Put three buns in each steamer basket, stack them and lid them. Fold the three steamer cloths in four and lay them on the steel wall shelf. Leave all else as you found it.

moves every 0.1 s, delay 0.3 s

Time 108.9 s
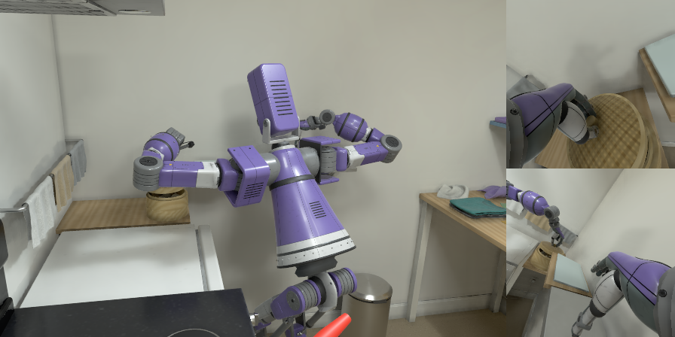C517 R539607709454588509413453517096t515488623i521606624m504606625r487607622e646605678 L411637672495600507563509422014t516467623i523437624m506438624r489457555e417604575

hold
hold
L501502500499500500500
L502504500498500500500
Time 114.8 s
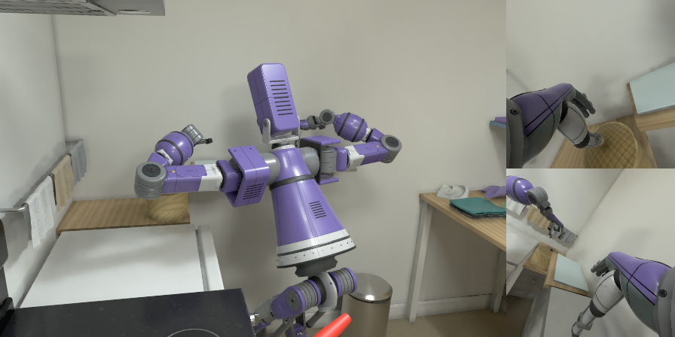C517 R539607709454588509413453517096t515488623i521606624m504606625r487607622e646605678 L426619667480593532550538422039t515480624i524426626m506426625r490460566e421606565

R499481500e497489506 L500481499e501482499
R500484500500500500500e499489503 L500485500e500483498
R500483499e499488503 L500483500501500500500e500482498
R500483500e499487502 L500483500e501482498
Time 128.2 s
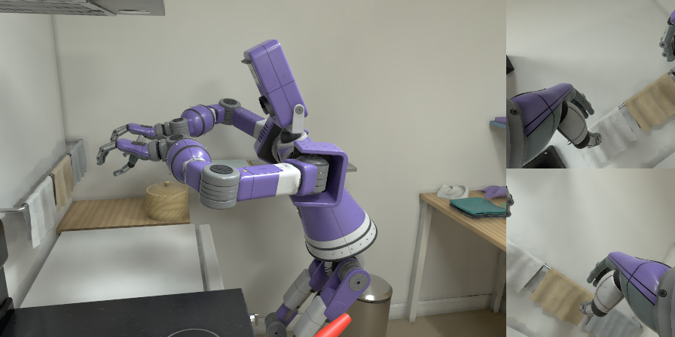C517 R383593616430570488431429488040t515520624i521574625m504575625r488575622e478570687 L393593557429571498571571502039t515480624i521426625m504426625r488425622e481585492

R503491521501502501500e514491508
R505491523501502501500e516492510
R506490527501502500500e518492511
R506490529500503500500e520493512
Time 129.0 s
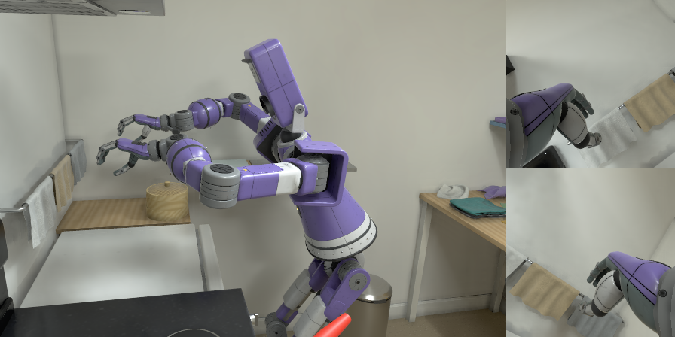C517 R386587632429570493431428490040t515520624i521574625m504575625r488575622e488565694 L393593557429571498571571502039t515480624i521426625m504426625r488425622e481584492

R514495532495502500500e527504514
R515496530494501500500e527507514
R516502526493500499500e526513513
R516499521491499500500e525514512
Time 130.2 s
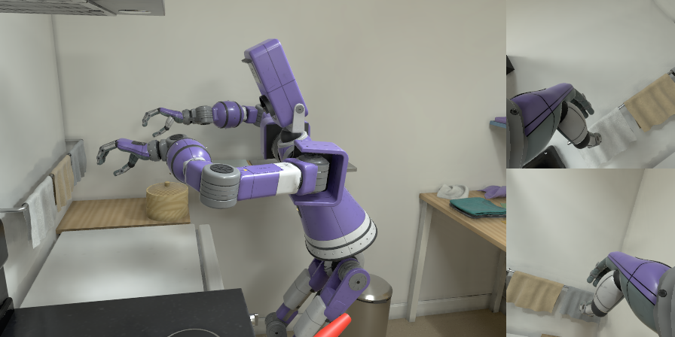C517 R402585659429564470431428510040t515520624i521574625m504575625r488575622e516579710 L393592557429570498570571502039t515480624i521426625m504426625r488425622e481584492

R491516490494500498500e486528497
R488514487496501498500e482518495
R486517485498502497500e479516493
R485519480500502496500e475517491
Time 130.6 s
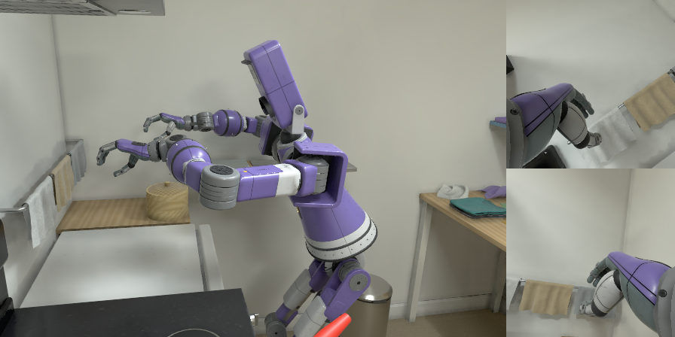C517 R403590654432559457429431517040t515520624i521574625m504575625r488575622e515593711 L393593557429571498571571502039t515480624i521426625m504426625r488425622e481585492

R484512476502501497500e473511489
R485511471503500497500e470508488
R487507468505499498500e471503487
R488506466506499498500e470500486 L500501500
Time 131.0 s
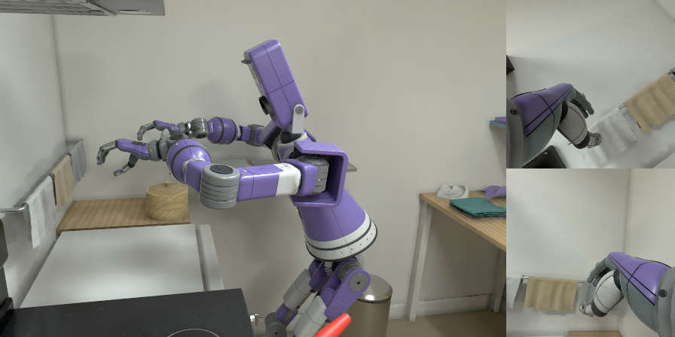C517 R397596648434561456427435520040t515520624i521574625m504575625r488575622e506600708 L393592557429570498570571502039t515480624i521426625m504426625r488425622e481584492

R489499467507499499500e471494486
R491501468508499499500e473492486
R493497470509499500500e475488486
R494495471510499501500e477485486
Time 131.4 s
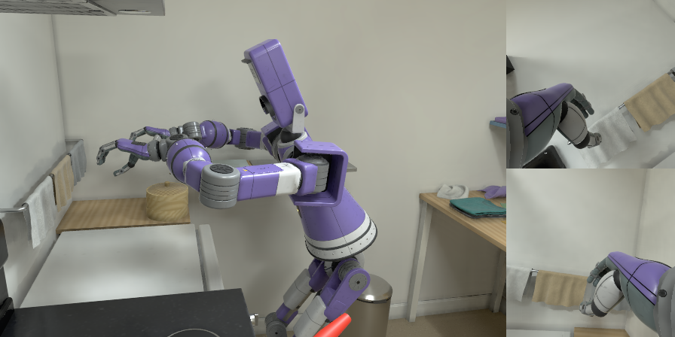C517 R392599635436565459425436515040t515520624i521574625m504575625r488575622e494602702 L393592557429570498570571502039t515480624i521426625m504426625r488425622e481584492

R495495474511499501500e479484486
R496493478510499502500e483483487
R497494481510500502500e485483488
R497493484509500502500e487484489
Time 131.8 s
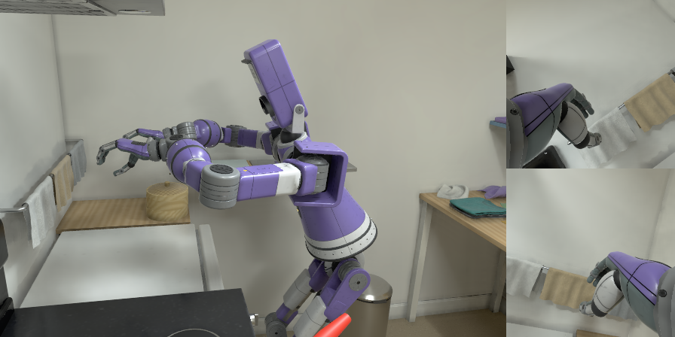C517 R389599622437570467425435506040t515520624i521574625m504575625r488575622e484598695 L393593557429571498571571502039t515480624i521426625m504426625r488425622e481585492

R498493486509500502500e488484490
R498493489508501503500e491485491
R499494491507501502500e493487493
R499492493506501502500e495487494
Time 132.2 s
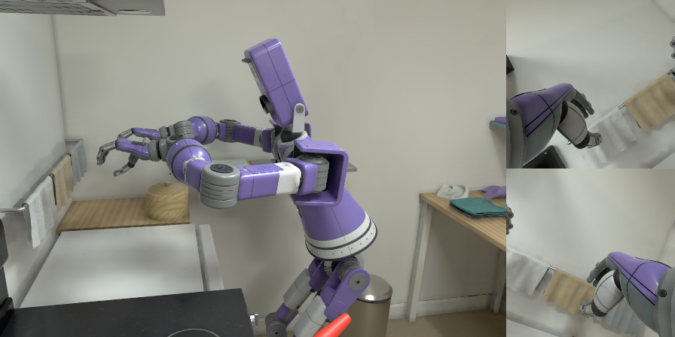C517 R388596614434572478427432495040t515520624i521574625m504575625r488575622e476589689 L393593557429571498571571502039t515480624i521426625m504426625r488425622e481584492

R499499496505501501500e496492495
R499495497503501502500e497492496
R499498498502500501500
R500500499
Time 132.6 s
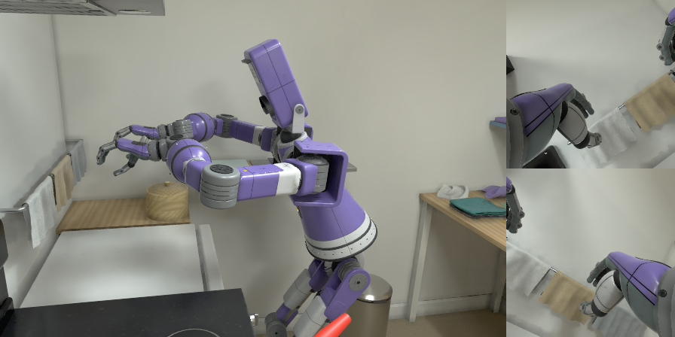C517 R387594611432572485429430490040t515520624i521574625m504575625r488575622e474585687 L393593557429571498571571502039t515480624i521426625m504426625r488425622e481585492

hold
hold
hold
R494501499 L495501500
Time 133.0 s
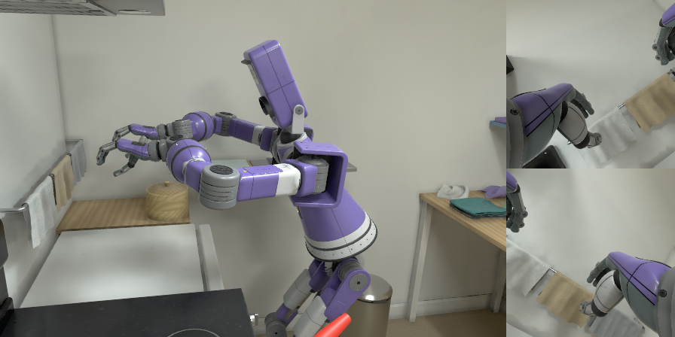C517 R387593610430571488430429488040t515520624i521574625m504575625r488575622e473583686 L393593557429571498570571502039t515480624i521426625m504426625r488425622e481585492

R488501499500500501500 L489502501
R481502498500499501500 L482502501500500501500
R475502497499498502500 L476502502500500502500
R468502496499498503500 L470503501500499503500e491503514
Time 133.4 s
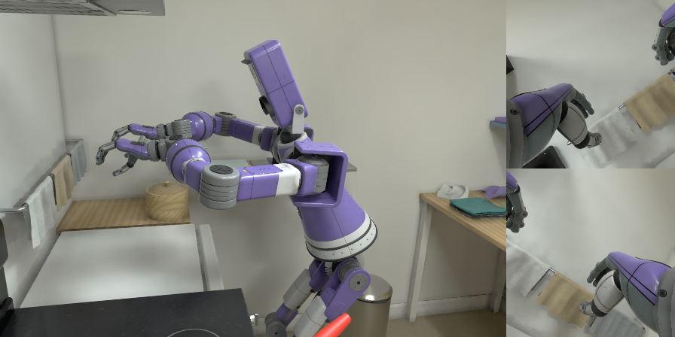C517 R386593609430571488430429488040t515520624i521574625m504575625r488575622e473583685 L392593557429571498571571502039t515480624i521426625m504426625r488425622e480585492

R463503496499498503500e486503482 L465505502500499503500e490503518
R460503495500498503500e485503479 L463505502500499504500e489505520
R460502495499497503500e485503478 L464504503500500504500e489505522
R465506496499498503500e486507479 L469506502499500503500
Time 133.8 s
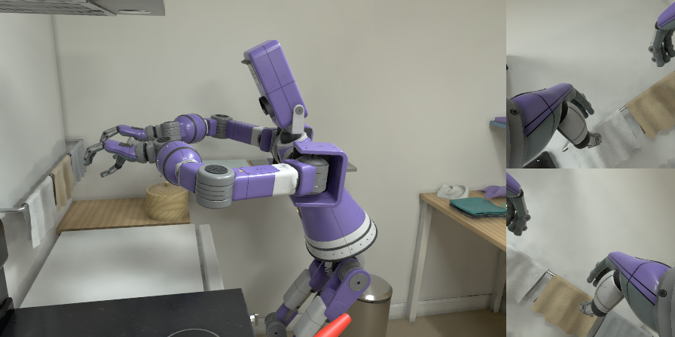C517 R375594608429568486433427487040t515520624i521574625m504575625r488575622e469585681 L381594557428569497569573503039t515480624i521426625m504426625r488425622e477586496

R471502497499498503500 L473501502
R479503498500499502500 L479502501500500502500
R485502499500499502500 L485500501
R492501499 L493501500
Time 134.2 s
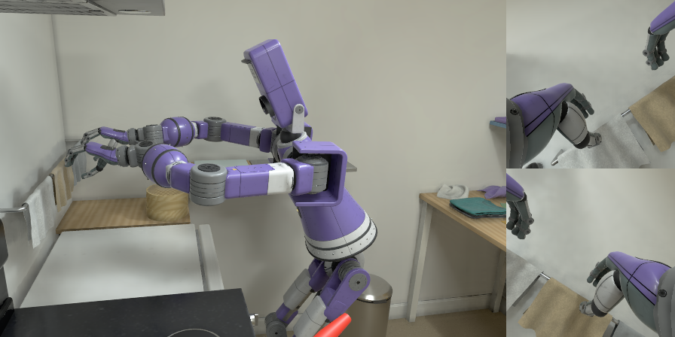C517 R359595605427566483436425486040t515520624i521574625m504575625r488575622e464586672 L367596558425566496566575502039t515480624i521426625m504426625r488425622e473588505

R497500499 L498500500
hold
hold
hold
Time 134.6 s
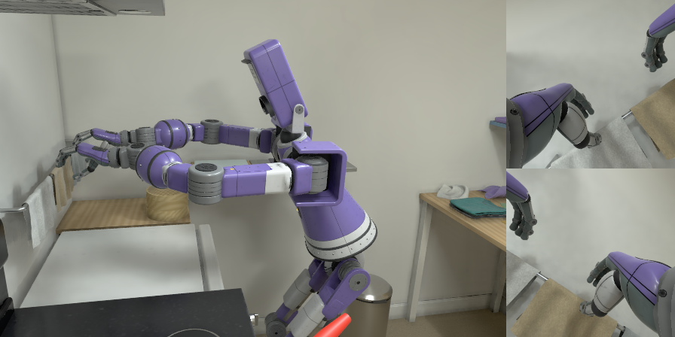C517 R354596604426564482437424485040t515520624i521574625m504575625r488575622e461588667 L362596558424565497565576502039t515480624i521426625m504426625r488425622e471589510

B501496500
B503490501
B505482502
B506475502
B508470502
B509467503
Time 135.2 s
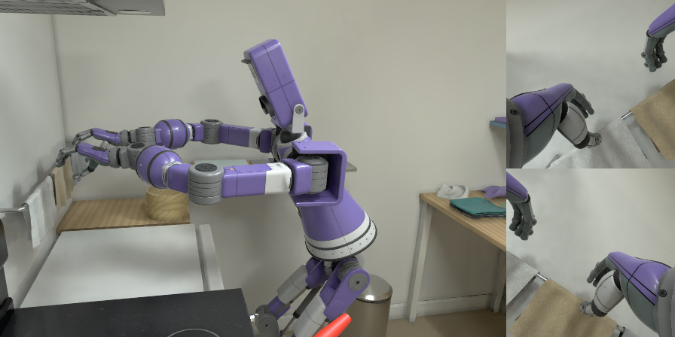C517 R353595605426564482438423485040t515520624i521574625m504575625r488575622e460588668 L361596559424565497564576503039t515480624i521426625m504426625r488425622e470589511

B509466503
L499500499 B509465503
B509467502
B508470502
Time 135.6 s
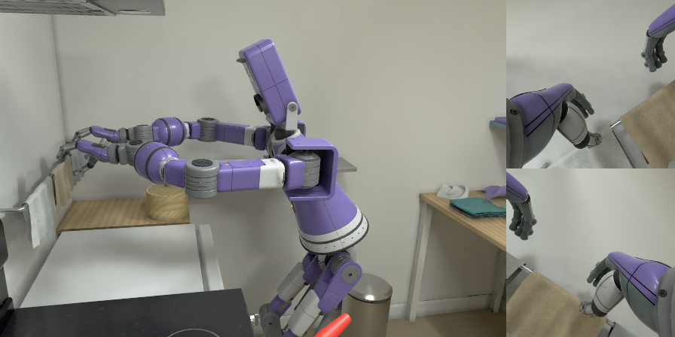C517 R348596617426564481438423484040t515520624i521574625m504575625r488575622e454588682 L356596571424565496565576503039t515480624i521426625m504426625r488425622e465589525

B507476502
B505481502
B503489501
hold
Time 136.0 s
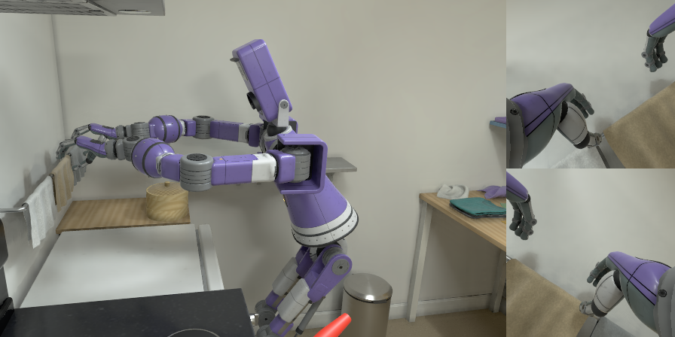C517 R343596628426564481438423484040t515520624i521574625m504575625r488575622e450588691 L352596582424565495565576503039t515480624i521426625m504426625r488425622e461589534

hold
hold
hold
hold
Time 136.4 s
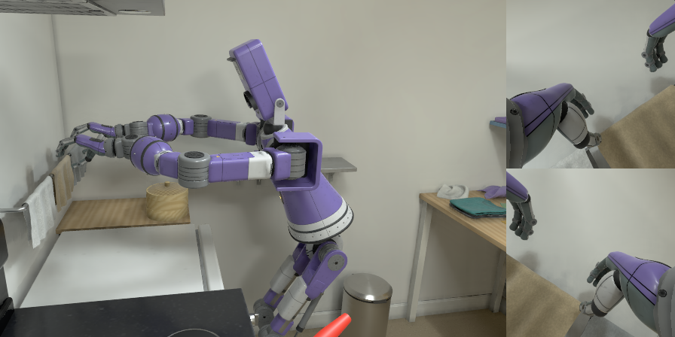C517 R341596632426564480438423484040t515520624i521574625m504575625r488575622e447588696 L349596586424565495565576503039t515480624i521426625m504426625r488425622e459589539

hold
hold
R498502499 L498502499
R495504500t500501500r500499500 L495504500r500501500
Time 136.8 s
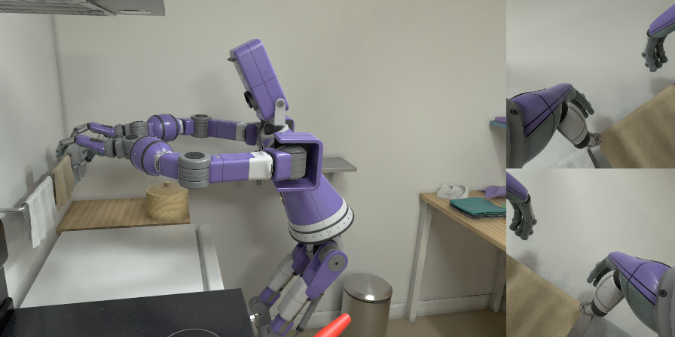C517 R341596632426564480438423484040t515520624i521574625m504575625r488575622e447588696 L350596585424565495565576504039t515480624i521426625m504426625r488425622e460589539

R491508500i500499500m500499500 L492508500t500495500i500502500m500501500
R489510499m500498500r500498500 L490510500t500499500i500501500m500502500r500502500
R489512498t500504500i500498500m500499500r500499500 L489511499t500497500i500502500m500501500
R489511500t500501500m500499500r500499500 L489511499500499500500t500501500m500501500
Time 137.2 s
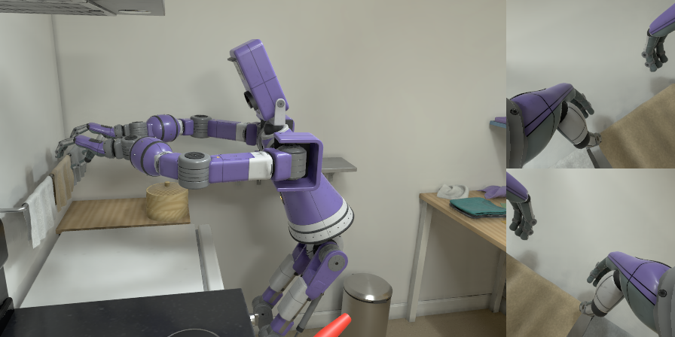C517 R340596631426564480438423484040t515520624i521574625m504575625r488575622e447588695 L349597585424565495565576504039t515480624i521426625m504426625r488425622e459589540

R489511500t500504500i500498500 L489510499
R489511500t500499500i501500500 L489510499
R489510498i500501500 L489511500i500499500
R489511498i500501500 L489511500
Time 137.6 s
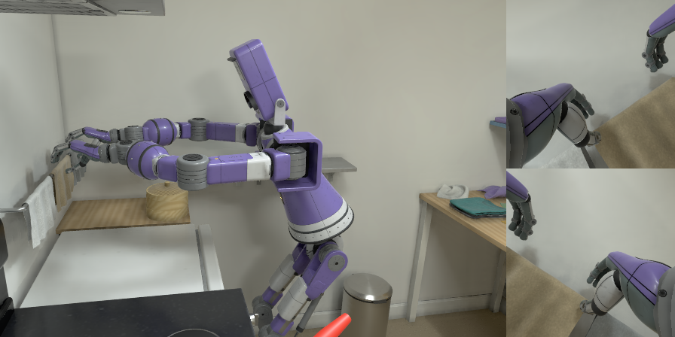C517 R336601631426564480438424484035t515522624i521572625m504573625r488573622e445591691 L344601585424565495565576504035t515477624i521428625m504427625r488427622e458592543

R491510498 L490509500500500501500
R493507499 L492507499
R494505499 L494506500
R495504500 L495504500
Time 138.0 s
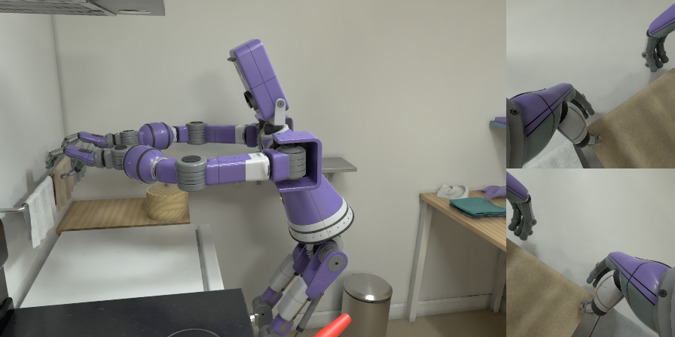C517 R331605630426564480438424484036t515522624i521573625m504573625r488573622e444594686 L340605584424565495565576504036t515478624i521428625m504427625r488427622e457594548

hold
hold
hold
L500500499
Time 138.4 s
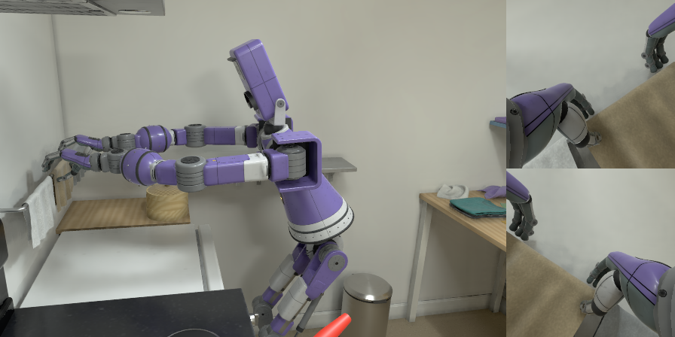C517 R328608630426564480438423484036t515522624i521573625m504573625r488573622e443596683 L337608584424564494564577504036t515478624i521427625m504427625r488427622e456596552

hold
hold
hold
R500500500
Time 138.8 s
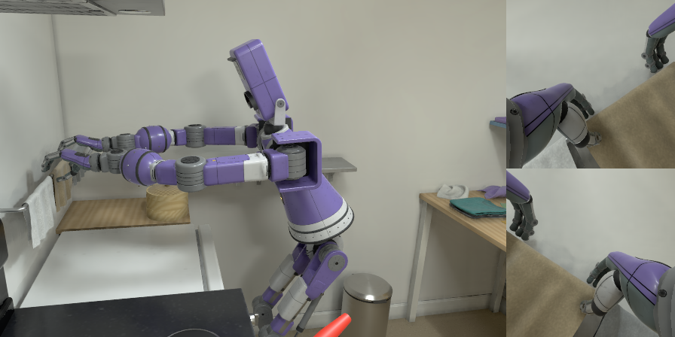C517 R328608630426564480438423484036t515522624i521573625m504573625r488573622e443596683 L337608584423564494564577504036t515478624i521427625m504427625r488427622e456596552

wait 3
Rt500501500r500499500 Lr500501500
Rt500505500i500495500m500496500r500495500 Lt500496500i500504500m500505500r500505500
hold
Rt500505500i500495500m500495500r500495500 Lt500496500i500504500m500505500r500505500
Rt500504500i500495500m500495500r500495500 Lt500496500i500504500m500505500r500505500
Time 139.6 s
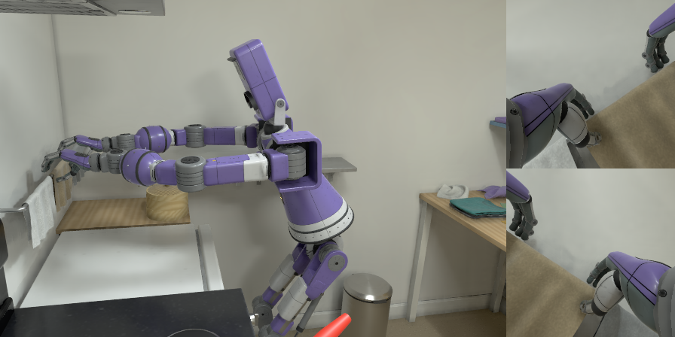C517 R328608630426564480438423484036t515522624i521573625m504573625r488573622e443596683 L337608584423564494564577504036t515478624i521427625m504427625r488427622e456596552

Rt500504500i500495500r500495500 Li500504500m500505500r500505500
Rt500504500i500495500m500495500r500495500 Lt500496500i500504500m500505500r500505500
Rt500504500i500495500m500495500r500495500 Lt500496500i501504500m500505500r500505500
Rt500504500i500495500m500495500r500495500 Lt500496500i501504500m500505500r500505500
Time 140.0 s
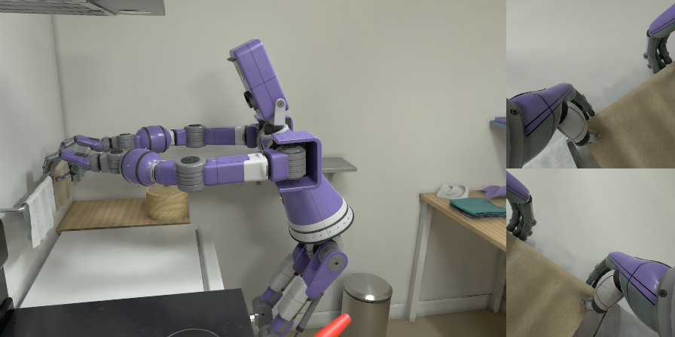C517 R328608630426564480438423484024t515527624i521567625m504567625r488567622e443596683 L337608584423564494564577504026t515474624i521432625m504433625r488433622e456596552

Rt500504500i500495500m500495500r500495500 Lt500496500i500504500m500505500r500505500
Rt499505500i500494500m500495500r500495500 Lt500496500i500504500m500505500r500505500
Rt499505500i500493500m500495500r500495500 Lt500496500i500505500m500505500r500505500
Rt500506499i500492499m500495499r500499500 Lt499496500i500505500m500506499r500506500
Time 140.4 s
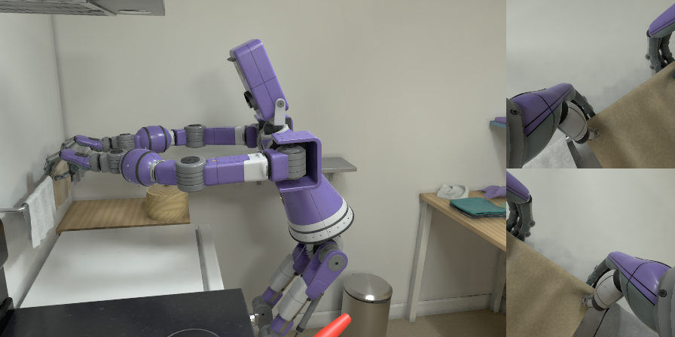C517 R328608630426564480438423484014t516532624i521560626m504561625r488560622e443596683 L337608584423564494564577504016t515469624i521437625m504440625r488440622e456596552

Rt500503499i500494498m500494499 Lt500494500i500506500m500507499r500507499
Ri499496498m500493499 Lt500497500i500507500m500508499r500508499
Rm500496499 Lt500497499i500508499m500502498r500504498
Rt500509498i499492498m500498498r500498499 Lt500493498i499506498m500505498r501505498
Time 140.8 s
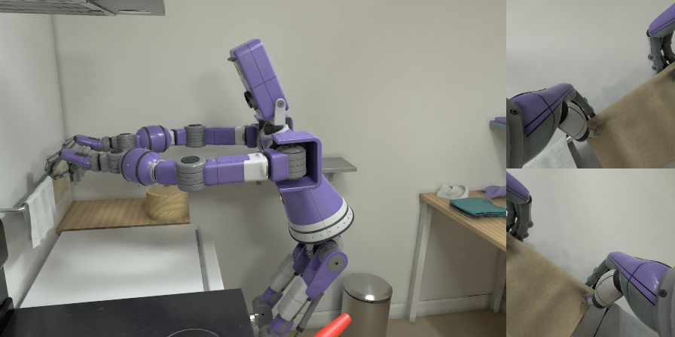C517 R328608630426564480438423484010t515533625i522558627m504558626r487557622e443596683 L337608584423564494564577504011t515468625i521441626m504443627r487443623e456596552

Rt501512497i500490498m500497498 Lt500487497i499508497m501506497r501506498
Ri500490497 Lt501486497i499509497m501507498r501505498
hold
Lr501506497
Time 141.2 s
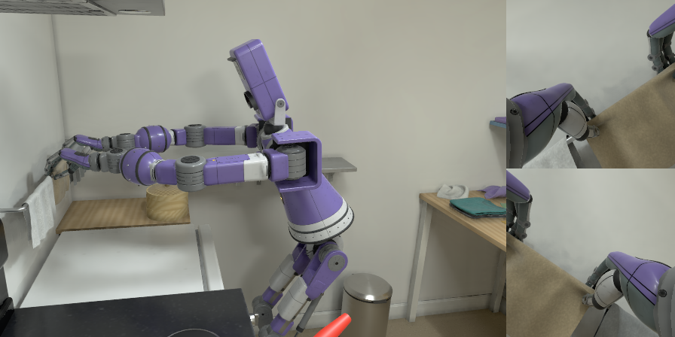C517 R328608630426564480438423484010t515533625i521558627m504557626r488557622e443596683 L337607584423564494564577504010t515468625i522443627m503444627r486445623e456596552

hold
Lr501506498
hold
hold
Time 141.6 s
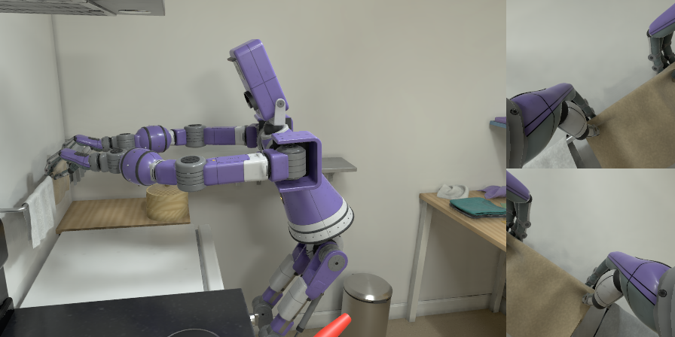C517 R328608630426564480438423484009t515533625i522558627m503558626r487557622e443596683 L337607584423564494564577504009t515467626i522442627m504444627r486444624e456596552

hold
hold
hold
R501500500t501514496i499488497m501495498 L501501500t501483495i499511496m500508496
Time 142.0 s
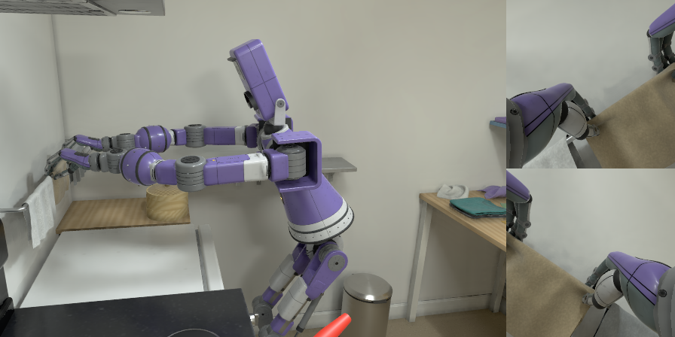C517 R328608630426564480438423484009t515533625i522558627m503558626r487557622e443596683 L337607584423564494564577504009t515468626i522442627m504444627r486445624e456596552

R502499500t502524491i498483493m501492496r500497499 L502500500t502474491i498516494m500511495r502508497
R503498501t504534485i498477490m501489494r501495498 L504499500t504463484i498522490m501514493r502509496
R503497501t504536483i498476489m501488494 L505498500t504462483i498523490
R504496501 L506497500
R505495501 L507496500
R506494501 L508495501t503463482
